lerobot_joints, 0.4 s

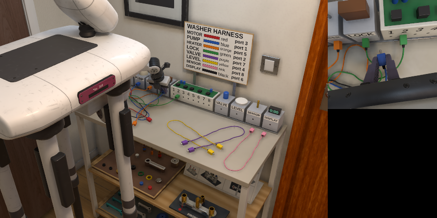R joints -70 105 104 112 108 54 -60, 789 143 85, 48 7 -87, 14 -99 -1, 17. Torso joints 678. Base. Camera -544 -790 965, 70 49 -52, 57 -82 -1
{"j1.pos": -69.7, "j2.pos": 104.5, "j3.pos": 104.5, "j4.pos": 112.4, "j5.pos": 108.3, "j6.pos": 54.1, "j7.pos": -60.2, "grip.pos": 15, "t1.pos": 677.9, "forward.pos": 0.0, "left.pos": 0.0, "turn_left.pos": 0.0}

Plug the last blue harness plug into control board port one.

{"j1.pos": -65.6, "j2.pos": 100.7, "j3.pos": 106.9, "j4.pos": 107.7, "j5.pos": 108.8, "j6.pos": 50.2, "j7.pos": -52.2, "grip.pos": 0, "t1.pos": 677.9, "forward.pos": 0.0, "left.pos": 0.0, "turn_left.pos": 0.0}
